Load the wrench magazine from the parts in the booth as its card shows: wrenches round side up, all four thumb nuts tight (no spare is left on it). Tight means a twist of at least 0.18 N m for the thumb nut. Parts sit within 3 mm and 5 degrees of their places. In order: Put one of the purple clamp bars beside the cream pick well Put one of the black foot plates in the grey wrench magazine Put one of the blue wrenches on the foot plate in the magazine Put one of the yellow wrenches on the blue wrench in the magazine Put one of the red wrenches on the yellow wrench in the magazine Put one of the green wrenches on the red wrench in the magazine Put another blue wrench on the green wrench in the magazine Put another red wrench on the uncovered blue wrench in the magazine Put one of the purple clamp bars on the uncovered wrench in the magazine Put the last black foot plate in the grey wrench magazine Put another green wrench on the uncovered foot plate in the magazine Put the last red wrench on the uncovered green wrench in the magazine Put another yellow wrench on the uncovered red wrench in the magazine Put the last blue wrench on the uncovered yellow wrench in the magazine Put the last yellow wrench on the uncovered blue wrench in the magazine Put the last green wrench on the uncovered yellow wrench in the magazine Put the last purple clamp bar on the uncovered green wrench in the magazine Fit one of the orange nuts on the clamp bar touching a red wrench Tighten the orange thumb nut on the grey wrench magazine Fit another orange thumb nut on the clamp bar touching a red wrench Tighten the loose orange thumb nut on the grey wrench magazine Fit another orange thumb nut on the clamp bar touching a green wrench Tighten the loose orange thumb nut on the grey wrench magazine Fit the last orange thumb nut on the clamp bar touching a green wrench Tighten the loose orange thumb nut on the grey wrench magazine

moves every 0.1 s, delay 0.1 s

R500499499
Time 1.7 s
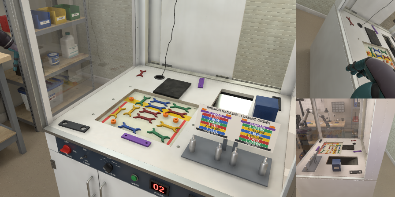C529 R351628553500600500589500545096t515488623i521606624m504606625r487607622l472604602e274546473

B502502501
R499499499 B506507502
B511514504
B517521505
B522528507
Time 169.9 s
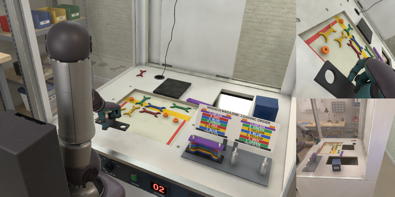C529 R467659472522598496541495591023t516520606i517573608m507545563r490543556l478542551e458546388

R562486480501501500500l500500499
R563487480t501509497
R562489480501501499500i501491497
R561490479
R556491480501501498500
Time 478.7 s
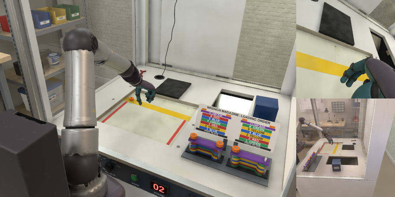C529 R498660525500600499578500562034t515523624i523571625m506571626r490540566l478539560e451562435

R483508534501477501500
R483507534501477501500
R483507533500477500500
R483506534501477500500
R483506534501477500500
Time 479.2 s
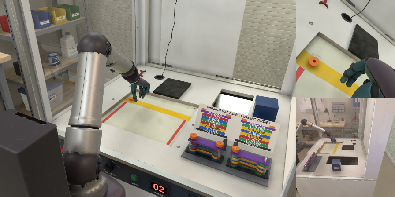C529 R490664541500600499553500585034t515523624i523571625m506571626r490540566l478539560e460566440

R484506535501477501500
R484507533500477501500
R484507531500478501500
R485506526501481500500
R487504523501485500500
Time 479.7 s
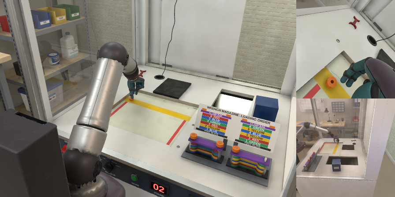C529 R482668557500600499518501598034t515523624i523571625m506571626r490540566l478539560e475578449

R491502516501490500500
hold
hold
hold
hold
R500499499
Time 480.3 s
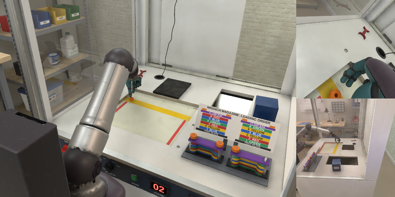C529 R480668561500600500509500600034t515523624i523571625m506571626r490540566l478539560e478582452

Rt500498500i501502500m500502500
R500502499t500497500i501503500m500503500
R500507498
R500512498
R500517499
R500517499
R501516499
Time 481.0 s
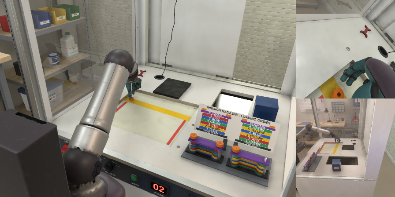C529 R480672561500600500509500600039t515520624i524574625m506574626r490540566l478539560e478583453

R501510499
hold
hold
hold
hold
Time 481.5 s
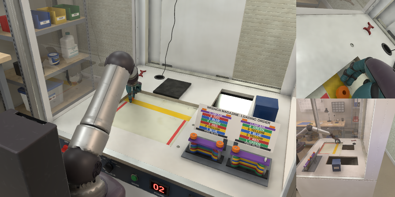C529 R480677561500600500509500600040t515520624i524574625m506574626r490540566l478539560e478585454

hold
hold
R501499498
hold
hold
R501498499
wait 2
Rt500501500i500499500m500498499
R500499498t500505500i500496500m500494499
Rm500495500
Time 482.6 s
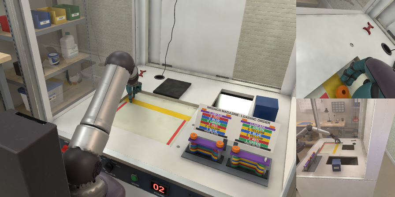C529 R480677561500600500509500600039t515520624i524574625m506574625r490540566l478539560e478585454

Ri500496500m500496500
Rt500503500i500496500m500496500
Rt500503500i500496500m500495500
Rt500503500i500496500
R501497499t500503500i500496500m500496500
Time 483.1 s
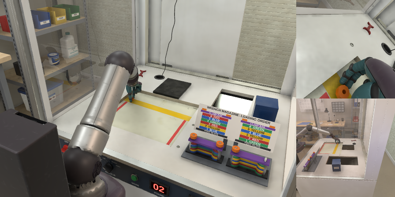C529 R480677561500600500510500600026t515526624i524567625m506566625r490540566l478539560e478585454

R501494499t500504500i500496500m500495500
R501489499t500499500i500496500m500501500
R500485499t500501500i499500500m500499500
R500480499t501509498i499498499m500496498r500500499l501500499
R500477499t501516496i499495498m499493497r500500497l501500497
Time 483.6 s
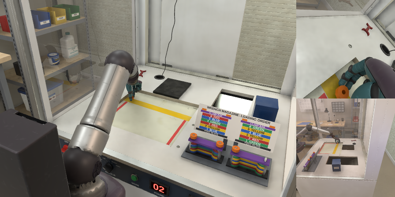C529 R480674561500600500509500600023t515526625i524563626m506564625r490540566l478539560e478584453

R500482499t501513497
R500490498r500500497l500500497
Ri499494498m500494498r500500497l500500498
Rt501512496r500500497l500500498
Rt501513496r500500497l501501498
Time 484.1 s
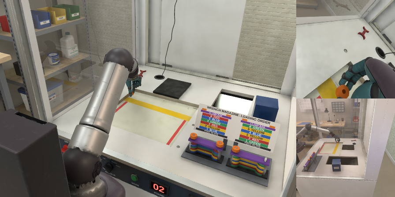C529 R480668561500600500510500600020t515528624i524564625m506563625r490540562l479540556e477582451

Rr500500497l501501498
R503497493i499493499l500501498
R507495483500501500500t500513497m500493498r500501498l500500498
R515492469500502500500i499492498l500500498
R522490455500503501500t500514496r500501498l500501498
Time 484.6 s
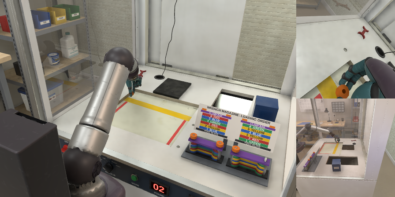C529 R481667559500600500510500600020t515529624i524564626m506563625r490540558l479541553e478580450

R527489445500504501500t501515496m500493497r499501499
R530488440500505500500t501516496r499501499
R530488440500505500500m500492497r499502499
R531488441500505500500t502517495
R531487442499505500500
